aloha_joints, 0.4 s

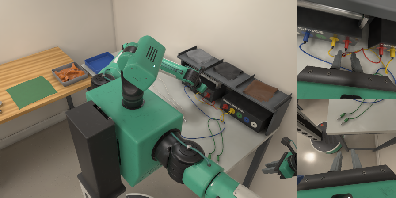R joints 84 86 -91 110 123 -76 -81, 443 -392 984, -10 59 -80, 99 15 -1, 26. L joints 83 40 -96 106 46 -69 76, 678 160 933, 60 -1 -80, 0 -100 1, 26. Torso joints 643. Base. Camera -343 -571 1891, 49 59 -64, 77 -64 0
[1.443, 0.693, -1.671, 1.842, 0.801, -1.203, 1.333, 0.23, 1.466, 1.500, -1.592, 1.927, 2.154, -1.320, -1.408, 0.23, 0.643, 0.000, 0.000, 0.000]

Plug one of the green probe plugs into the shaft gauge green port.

[1.461, 0.717, -1.680, 1.907, 0.837, -1.127, 1.195, 0.23, 1.467, 1.501, -1.591, 1.927, 2.154, -1.321, -1.408, 0.23, 0.642, 0.000, 0.000, 0.000]
